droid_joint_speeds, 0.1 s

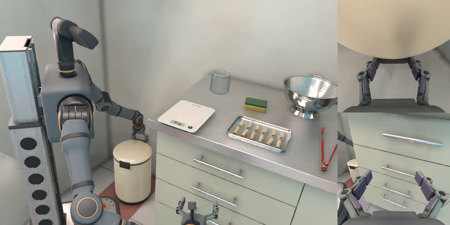R joints -5 56 68 149 -78 67, 481 -389 720, 49 87 -7, 87 -48 13, 106. L joints 21 29 28 22 -42 34, 437 561 357, 15 24 -96, -84 54 1, 74. Torso joints 485. Camera 123 -1144 1543, 25 84 -49, 96 -26 5

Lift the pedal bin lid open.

[0.01, 0.00, 0.00, -0.01, 0.00, 0.00, 0.00, -0.01, 0.00, 0.01, 0.00, 0.00, 0.00, 0.36, 0.000]
